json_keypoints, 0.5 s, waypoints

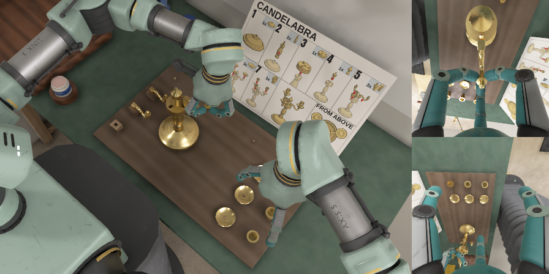R 368 -281 271, 0 0 -100, -87 48 0, 142, tips 0 -82 147, 70 41 146, -71 41 147. L 476 -20 209, -3 9 -100, 75 66 4, 11, tips 0 17 132, 11 -6 132, -11 -6 131. Base. Camera 73 -321 1011, 38 28 -88, 64 -77 3
{"right": {"points": [368.4, -280.6, 390.9, 438.9, -319.9, 270.6, 297.1, -241.3, 271.2], "thumb": [0.0, -82.0, 146.6], "index": [70.4, 40.9, 146.5], "middle": [-70.6, 41.0, 146.6]}, "left": {"points": [479.3, -30.6, 328.7, 488.0, -9.5, 209.8, 464.5, -30.5, 208.5], "thumb": [0.0, 16.8, 131.6], "index": [11.1, -5.5, 132.1], "middle": [-10.7, -5.6, 131.1]}, "base": [0.0, 0.0, 0.000]}

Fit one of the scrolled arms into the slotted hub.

{"right": {"points": [368.5, -280.7, 390.9, 438.9, -319.9, 270.6, 297.2, -241.3, 271.2], "index": [70.5, 41.4, 146.4], "middle": [-70.6, 41.3, 146.5]}, "left": {"points": [480.1, -25.3, 317.5, 483.5, -6.3, 198.7, 468.6, -19.5, 197.8], "thumb": [0.0, 5.8, 124.7], "index": [-4.9, 5.5, 117.1], "middle": [2.3, 3.4, 121.1]}, "base": [-0.1, 0.1, 0.000]}
